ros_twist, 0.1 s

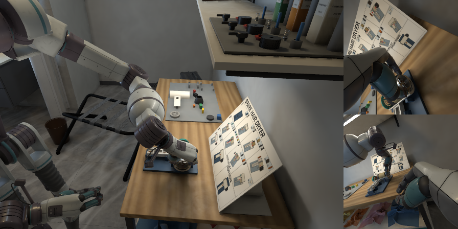R 384 3 67, 8 86 -50, 97 5 25, 6, tips 22 45 153, 30 71 155, 6 71 154. L 637 249 85, -15 40 -91, -94 -33 1, 26, tips 21 -25 153, 22 -88 155, 9 -56 79. Base. Camera 817 -338 728, -31 77 -56, 92 38 2

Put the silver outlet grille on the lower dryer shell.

right_twist: {linear: {x: 0.000, y: 0.000, z: 0.000}, angular: {x: 0.00, y: 0.00, z: 0.00}}
right_gripper: {position: 0.006}
right_thumb: {thumb_x: 0.000, thumb_y: 0.000, thumb_z: 0.000}
right_index: {index_x: 0.000, index_y: 0.000, index_z: 0.000}
right_middle: {middle_x: 0.000, middle_y: 0.000, middle_z: 0.000}
left_twist: {linear: {x: -0.003, y: 0.002, z: -0.025}, angular: {x: 0.00, y: 0.00, z: 0.00}}
left_gripper: {position: 0.012}
left_thumb: {thumb_x: 0.000, thumb_y: 0.000, thumb_z: 0.000}
left_index: {index_x: 0.000, index_y: 0.000, index_z: 0.000}
left_middle: {middle_x: 0.000, middle_y: 0.000, middle_z: 0.000}
cmd_vel: {linear: {x: 0.000, y: 0.000}, angular: {z: 0.00}}
